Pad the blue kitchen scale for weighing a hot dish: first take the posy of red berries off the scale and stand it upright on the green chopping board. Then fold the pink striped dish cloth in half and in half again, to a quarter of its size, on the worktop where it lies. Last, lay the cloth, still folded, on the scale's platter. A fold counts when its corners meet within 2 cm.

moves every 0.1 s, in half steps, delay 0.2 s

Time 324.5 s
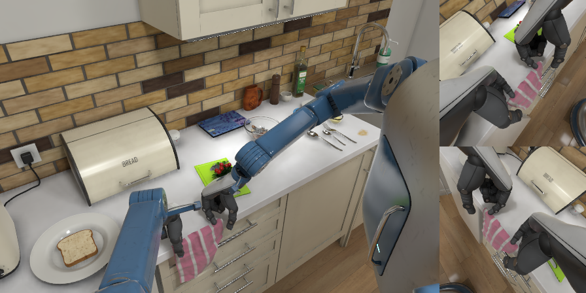C535 R499708434510597478415519549022t521536676i521597678m509562605r486557594l470555585e602632510 L465707412518597483517480404022t521464676i521403678m509438605r486443594l469444584e471613288

Ri500503501
hold
hold
hold
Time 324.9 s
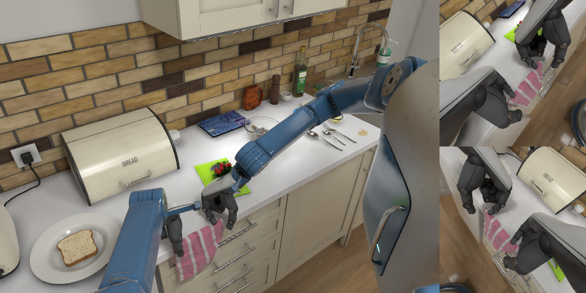C535 R499708434510597478415519549022t521536676i521597678m509562605r486557594l470555585e602632510 L464707412518597483517480404022t521464676i522403678m509438605r486443594l469444584e471613288

hold
R497506508e492492504 L495502507
R490504518e493488507 L489502516
R484504526 L482502522i499497500
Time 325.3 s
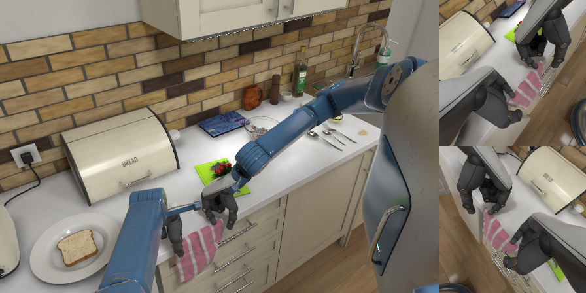C535 R499708434510597478415519549022t521536676i522597678m509562605r486557594l470555585e602632510 L464707412518597483517480404022t521464676i522403678m509438605r486443594l469444584e471613288

R483504527 L481502523
R482504529i498506501 L483502525i499495500
R483502527 L483500525i498495501
R483502527 L483500525i498494501
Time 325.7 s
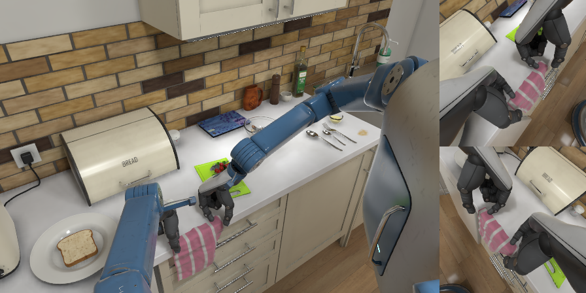C535 R495708439510597478415520549021t521536676i522594678m509562605r486557594l470555585e601630511 L461708417518597482517479404021t521464676i522405677m509438605r486443594l469444584e471614293

R483502527i498508502 L481502523
R483502527 L481502523i499495501
R485504528i499508501 L482502522
R485504528 L482502522
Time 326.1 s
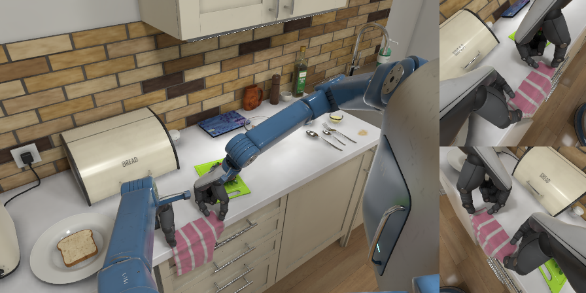C535 R491708444510597478415520549022t521535676i521596678m509561605r486557594l470555585e601628512 L457707422518597482517479404022t521464676i521404677m509438605r486443594l469444584e472614299

R483504527i499508501 L483502525i499495501
R483504527 L483502525
R483504527 L484502523i499495501
R483504527 L484504523i499495501
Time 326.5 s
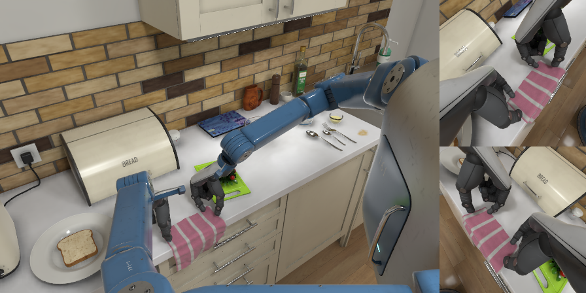C535 R488708450510597478415520549022t521535676i521596678m509562605r486557594l470555585e601626513 L453707427518597482517479404022t521464676i521403678m509438605r486443594l469444584e474615305

R483504527i498508501 L483502525
R483504527 L484502523i499494501
R487504525 L483502520
R492504514i499508501
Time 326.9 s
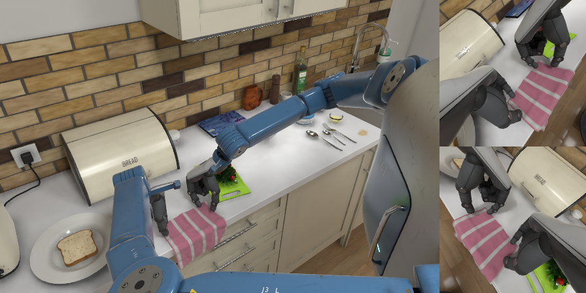C535 R484708455510597478415520549022t521535676i521596678m509562605r486557594l470555585e600625513 L449707433518597483517479404022t521464676i521403678m509438605r486443594l469444584e475615312

R498504506i499508501 L498504503
hold
hold
hold
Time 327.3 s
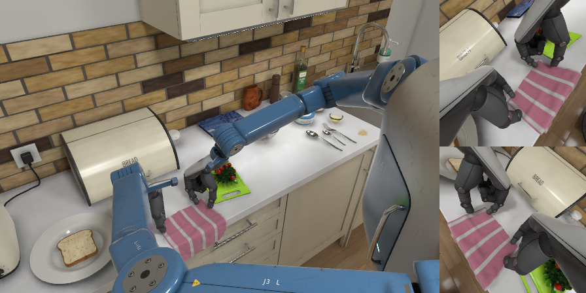C535 R482708458510597478415520549023t521536676i521598678m509562605r486557594l470555585e599625513 L448707435518597483517480404022t521464676i521403678m509438605r486443594l469444584e477616316

hold
hold
hold
hold
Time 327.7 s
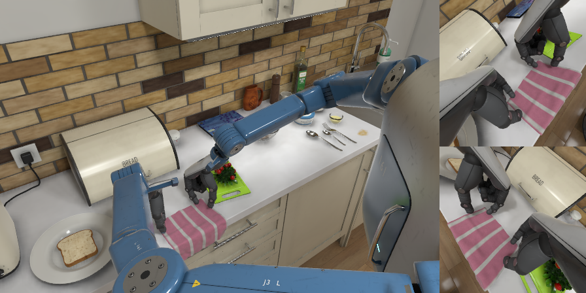C535 R482708458510597478415520549023t521536676i521598678m509562605r486557594l470555585e600625513 L448707435518597483517480404022t521464676i521403678m509438605r486443594l469444584e477616316

Ri499506501
hold
hold
hold
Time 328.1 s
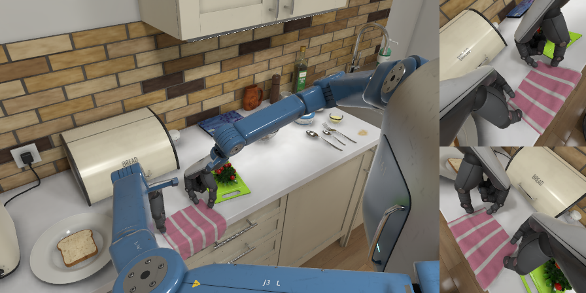C535 R482708458510597478415520549023t521536676i521598678m509562605r486557594l470555585e600625513 L448707435518597483517480404022t521464676i521403678m509438605r486443594l469444584e477616316

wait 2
R498504506i499505501 L495502504
R492504514 L489502512
R489504519 L486504517
R489504519 L487504518
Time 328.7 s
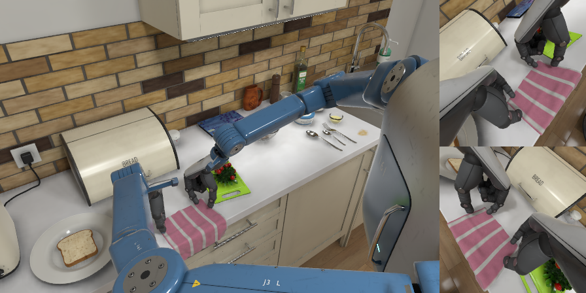C535 R482708459510597478415520549023t521535676i521598678m509562605r486557594l470555585e599625513 L447707436518597483517480404023t521464676i521403678m509438605r486443594l469444584e477616317

R489504519 L487502518
R489504519 L486502517
R489504519 L486502517
R490504518 L487502515
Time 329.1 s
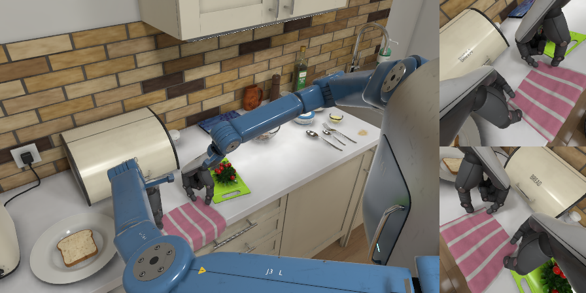C535 R479708463510597478415520549022t521536676i521597678m509562605r486557594l470555585e599624514 L444707440518597483517480404022t521464676i521403678m509438605r486443594l469444584e479616323

R495504511
L499504502
hold
hold
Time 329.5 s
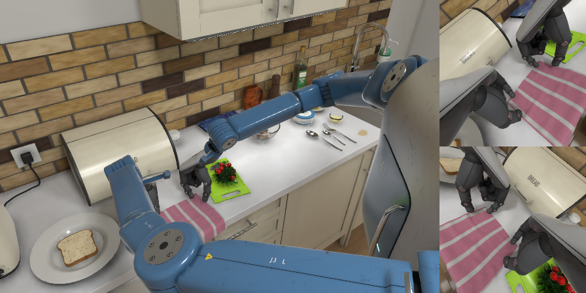C535 R477708466510597478415520549022t521536676i521597678m509562605r486557594l470555585e598624514 L442707443518597483517479404023t521464676i521403678m509438605r486443594l469444584e482616330

Ri499506500
hold
R498502503 L499502502
R491502513 L492502511
R487502522 L486502520i498494501
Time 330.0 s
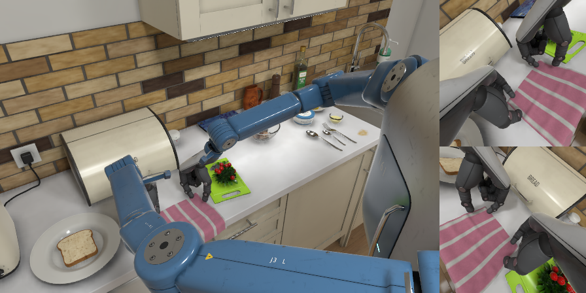C535 R477708466510597478415520549023t521535676i521597678m509562605r486557594l470555585e598624514 L442707443518597483517480404022t521464676i521403678m509438605r486443594l469444584e482616330

R483502527i499504501 L484504523
R484502526 L484502523
R484502526 L484502523
R484502526 L490504515
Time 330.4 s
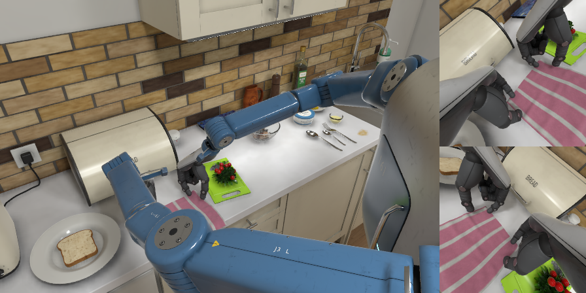C535 R474708470511597478415520549023t521535676i521598678m509562605r486557594l470555585e597624514 L439707447518597483517480404023t521464676i521403678m509438605r486443594l469444584e486615338

R484502526 L499504504
R489502519
Ri499504501
L505502489i499493501
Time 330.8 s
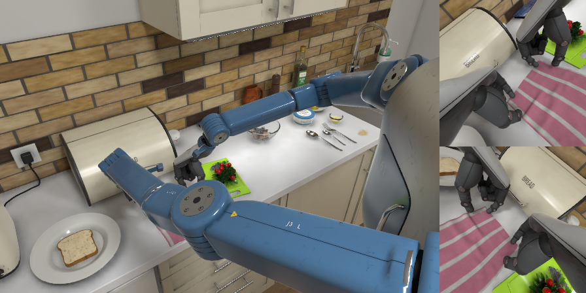C535 R471708475511597478415521548023t521535676i521598678m509562605r486557594l470555585e595624513 L436707452519597483517480404022t521464676i521404678m509438605r486443594l469444584e495612352

hold
Ri499503501 L508502489499498502500
R503502500
hold
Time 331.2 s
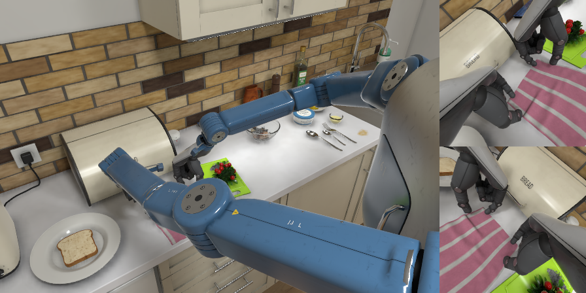C535 R470708476511597478415520549023t521535676i521598678m509561605r486557594l470555585e595624513 L435707452518597483517480403022t521464676i521403678m509438605r486443594l469444584e495612353

hold
R505488496t500499500i499504501 L508486489t500499500i499498500
R507474493500502500500 L511472488t500497499i500504499
R509468487502508504500e505488506 L511466484502492501500t500499500i500503499
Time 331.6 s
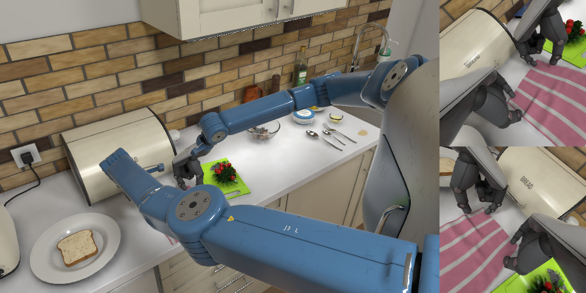C535 R470708476511597478415520549023t521535676i521598678m509561605r486557594l470555585e595624513 L435707452518597483517480404023t521464676i521402678m509438605r486443594l469444584e493613349

R514474480503514507500i500498499e507492505 L517470480506482502500t500497500i501505499m500501499
R520482472503520510500 L521480473512472501500t501491498i502510498m500500496r500499497l501500497
R523488470505524511500i500498499 L528488474514468500500t501483496i502517496m500501495r500500496l501499496e460504411
R525494468506528512500i500499500 L530492472516466499500t500504501i499496501m500500502r500500501l500500501e467500415
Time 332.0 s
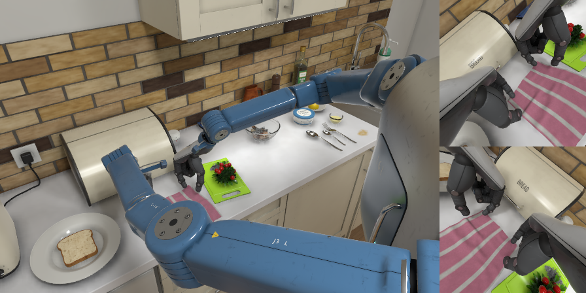C535 R471703475507597479417518553025t521535676i521601679m509562605r486557594l470555585e597622515 L437703450517597485523481405020t521462676i522404677m509438605r486443594l469444584e484613336

R525498468505530513500 L530494475516464499500m500500503
R523502467505528513500 L528498474516464499500m500500503
R520502468505524511500 L527502475514466500500m500500501
R519508469504518508500 L524506476511474498500
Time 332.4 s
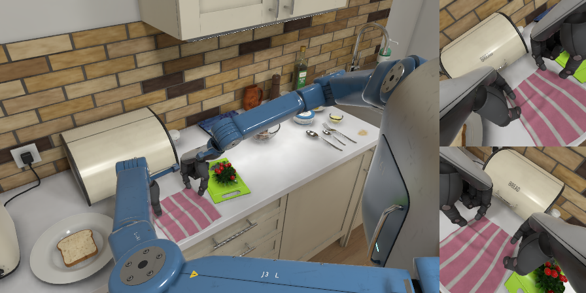C535 R475702469494598482428508569024t521535676i521599678m509562605r486557594l470555585e600624514 L442701446518598499545491411015t522459676i522407677m509438604r486443593l469444584e475612316

R517512473504514505500 L523512477507484497500
R516520477 L521520478e503516485
R512522479 L519524479e504512491
R509518487 L513518485500500500500e503510500
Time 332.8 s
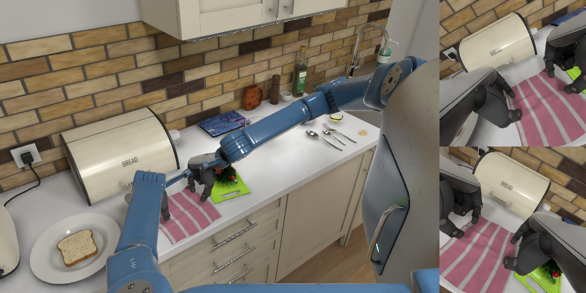C535 R478703464485598486438501578024t521535676i521599678m509562605r486557594l470555585e602630511 L447702442517598511561498421020t522463677i522404678m509438605r486443594l469444584e473615304

hold
R502498497
hold
hold
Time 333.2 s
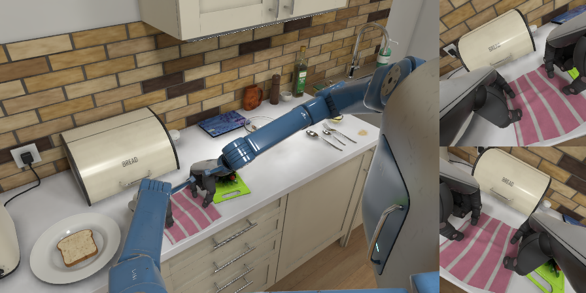C535 R479707462485598486439501579024t521535676i521599678m509562605r486557594l470555585e602633509 L449706440517598511562499421020t522463677i522404678m509438605r486443594l469444584e474616302

R500504500 L499502502
R497512500500500503500 L497508505501500498500
R498518499 L497512505
R501516498 L500510500
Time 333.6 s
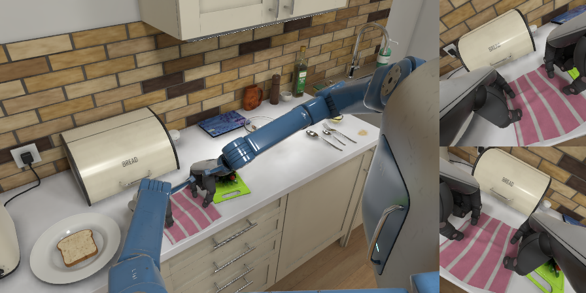C535 R479707462485598486439501579024t521535676i521599678m509562605r486557594l470555585e602633509 L449706440517598511562498421020t522463677i522404678m509438605r486443594l469444584e474616302

R501508498 L502510497502500501500
R504508498 L502510497
L502508497
Rt500500501
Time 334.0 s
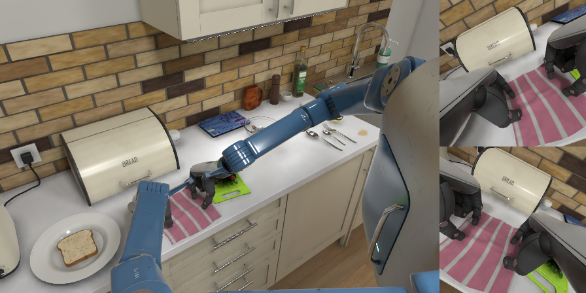C535 R479709462483598487439500579024t521535676i521598678m509561605r486557594l470555585e602634509 L448709441518598512562498421020t522463677i522404678m509438605r486443594l469444584e474618303

Lt499500500
hold
Ri500500499 L502508497i499499501
Rt500503500i500495500 Lt499496500i499502500
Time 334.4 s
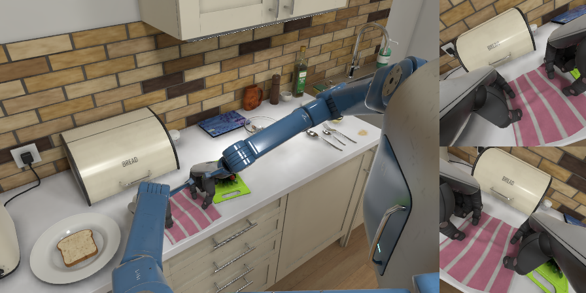C535 R479709462483598486439500579023t521535677i521598678m509562605r486557594l470555585e602634509 L448709441517598512562499421020t522463677i522405678m509438605r486443594l469444584e475618303

Rt500505500 Lt500495500i500504500
Lt500495500i500505500
Rt500506500i500494500 Lt500495500
Rt499507500i500494500 Lt499495500i500505500
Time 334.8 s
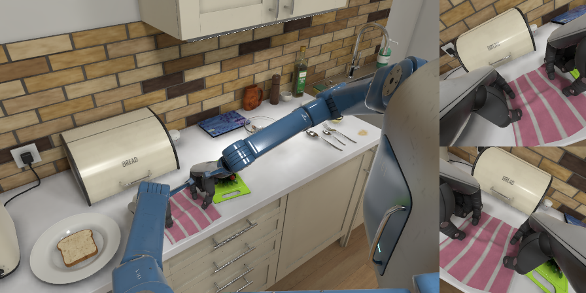C535 R479709462484598486438501579021t522536677i521595678m509561605r486557594l470555585e602634509 L448709441517598512562499421018t522462677i521406678m509438605r486443594l469444584e475618304

Rt500507499i501493499 Lt499495500i500505500
Rt500508499i501493500 Lt499495500i500505500
Rt500509499 Lt499494500i500505500
Ri500495500 Lt499493499i501506500
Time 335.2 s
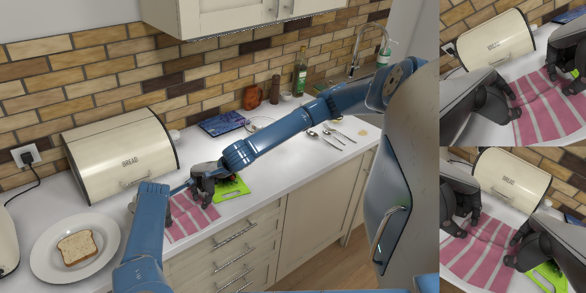C535 R479709462484598486438501579015t522538678i522588678m509561605r486557594l470555585e602634509 L448709441517598512562499421011t522457677i522411678m509438605r486443594l469444584e475618304

Rt499506500i500494500 Lt499492499i501506500
Rt499506500i500494500 Lt499493499i501506500
Rt499507499i501494500 Lt499495500i500506500
Rt499509499i501493500 Lt500496500i501506500
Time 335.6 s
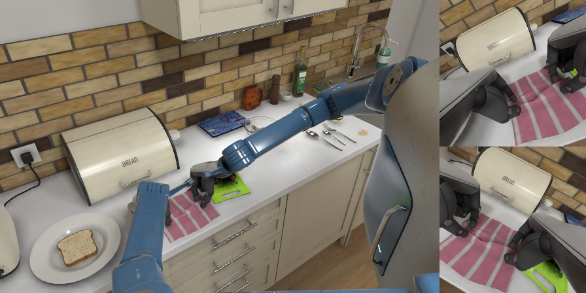C535 R479709462484598486438501579006t522544677i523581679m509562605r486557594l470555585e602634509 L448709441517598512562499421002t522451677i523418678m509438605r486443594l469444584e475618304

Rt499510499i501494499 Lt500496500i501507499
Ri501495499 Lt500495500i501507499
Rt499509499i500496499 Lt500495500
Rt499509499 Lt500495498i501506498
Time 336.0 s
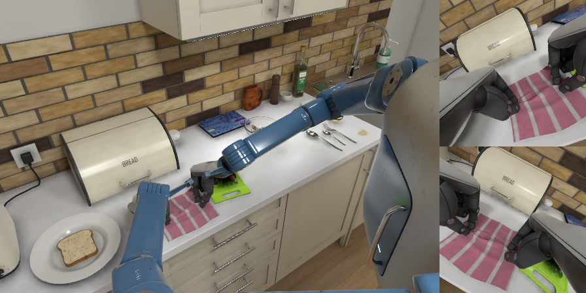C535 R479709462484598486438501579000t522549678i524573678m509562605r486557594l470555585e602634509 L448709441517598512562499421000t522446677i524425679m509438605r486443594l469444584e475618304

Rt499510498 Lt501483494i503517494m500500497r500499497l501500497
Rt499512498 Lt502473490i505526489m500501495r500500496l501499496
Rt499509498i500499500 Lt502468488i505529487r500500496
Rt500517495i502490497m500500498r500500498l500500498 Lm500500495r500500496l501499496
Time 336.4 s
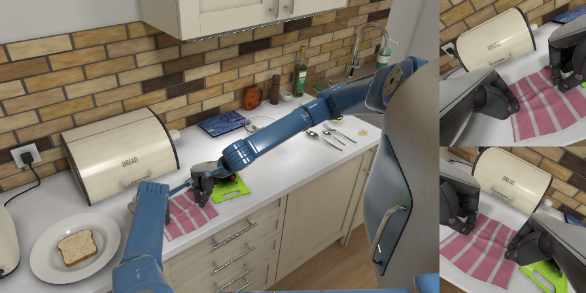C535 R479709462484598486438501579000t522551679i524572678m509562605r486557594l470555585e602634509 L448709441517598512562499421000t522446677i524428678m509438604r486443593l470444584e475618304

Rt501528490i504478491m500500495r500500496l501500496 Lm500500495r500500496
Rt502536486i505471487r500500496l501501496 Lm500500496r500499496l501499497
Rm500500495r500500496l501501496 Lm500500496r499499496l500499497
Rm500500496r500500496l501501496 Lm500500496r499499496l500499497
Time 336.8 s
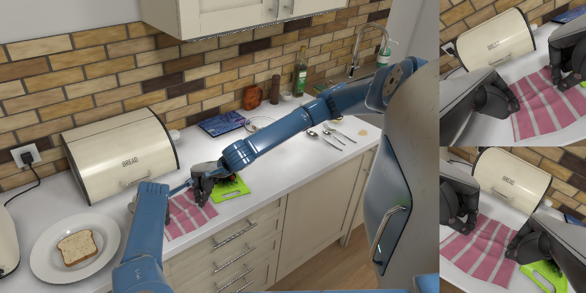C535 R479709462484598486438501579000t522553679i524572678m509562603r486557592l470555583e602634509 L448709441517598512562499421000t522445677i524427678m509439597r486443587l470443578e475618304

Rm500500496r500500496 Lm500500496r499499496l500499497
Rm500500496r500501496l500501497 Lm500499497r500499497l500499497
Rm500500496r500501496l500501497 Lm500498498r500498498l500499498
Rm500500496r499501496l500501497 Lm500498498r500498498
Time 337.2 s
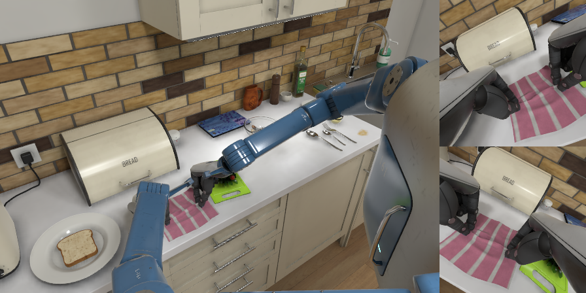C535 R479709462484598486438501579000t523553678i525573678m509562597r486557587l470557578e602634509 L448709441517598512562499421000t522445677i524427678m509439592r486442582l469441574e475618304

R501508498t501534487m500501496r499501496l500501497 L504506498t502470488i505529487
R501498498t501533487i504473488 L504498498t502471489i505528488m500499499r499498499
R501486498t502532488m500502498r500502498l500501498 L504486498t502472489i505527488
R501476498t501531488i504474489l500501499 L502476497t502473490i505527489
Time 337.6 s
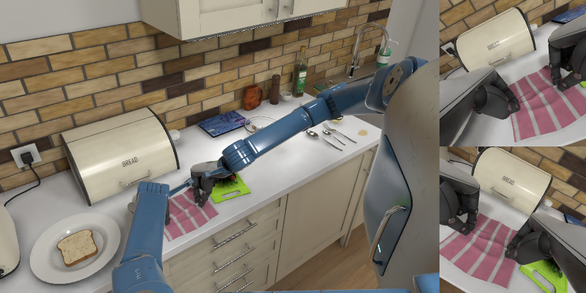C535 R479709462484598486438501579000t523553678i525573678m509562591r486558582l470558574e602634509 L448709441517598512562499421000t522445677i524427678m509437589r486440580l469440572e475618304

R502466497t501528490i504477491m500501499r500502499 L502466497t502476491i504524490
R505464496t500521493i502484494m500500499r499502499 L503462495t501483495i503516494e493478503
R503460495t500518495i502488496 L505460496t499485496i500512496
R503454495498500499500i502488496 L502454494498500499500t499483495i499511496
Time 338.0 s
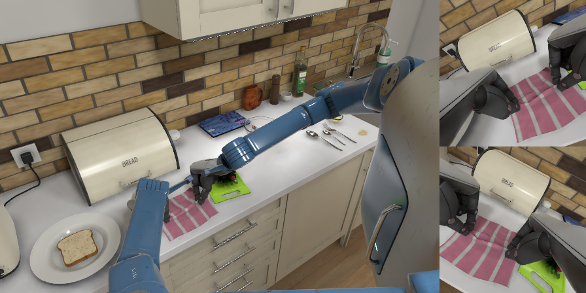C535 R479706462484598486439501579000t522553678i524572678m509564589r486560580l469560572e602633510 L448705441517598512562499421000t523446678i526429678m509436589r485439579l469440572e474617302

R502446494497500498500 L503450492497500498500t502481494i502515494
R502442494496500495500t500520494i502486495e485476514 L503442492495502497500t502483495i502513496
R503442492t501522493i503484494 L505442493t502480494i502515495
R503444492497498498500t501524492i503481493 L505444493497500498500t503478493i503516494e491468506
